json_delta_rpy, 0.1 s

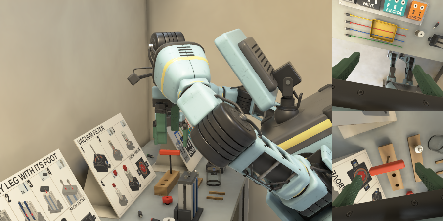R 588 -393 163, 1 -1 -100, -100 7 -1, 108. L 411 264 386, 0 -1 -100, 0 -100 1, 110. Base. Camera 110 1341 679, 27 -94 -21, -96 -27 -2

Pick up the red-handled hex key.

{"right": {"position": {"x": 0.0, "y": -0.2, "z": -0.6}, "rotation": {"roll": 0.0, "pitch": 0.0, "yaw": 0.3}}}
